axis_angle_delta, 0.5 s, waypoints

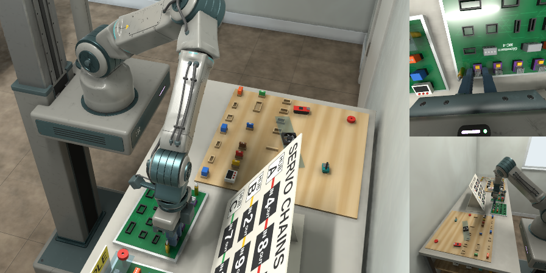R 389 -385 886, 0 0 -100, 7 100 0, 18. Base. Camera 652 -1046 1835, -21 71 -67, 96 28 0

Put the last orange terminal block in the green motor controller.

position: 0.0 0.5 2.5; rotation: 0.01 0.05 1.00 0.5
base: 0.0 0.0 0.0
